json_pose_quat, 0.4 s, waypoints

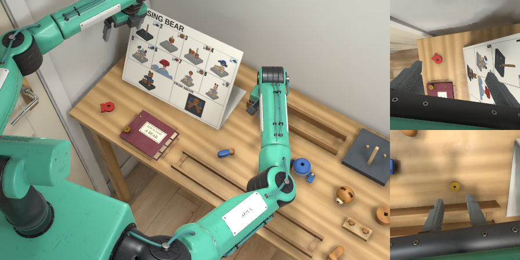R 759 -275 90, -1 1 -100, 14 99 1, 38. L 779 229 288, -6 34 -94, 85 -48 -23, 110. Base. Camera -145 -461 1522, 46 23 -86, 38 -92 -4
{"right": {"position": [0.759, -0.275, 0.090], "rotation": [0.003, -0.070, -0.998, -0.003], "gripper": 0.038}, "left": {"position": [0.779, 0.229, 0.288], "rotation": [0.164, -0.859, -0.482, -0.056], "gripper": 0.110}, "base": [0.000, 0.000, 0.000]}

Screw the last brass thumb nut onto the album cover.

{"right": {"position": [0.755, -0.273, 0.013], "rotation": [-0.001, -0.076, -0.997, -0.001]}}
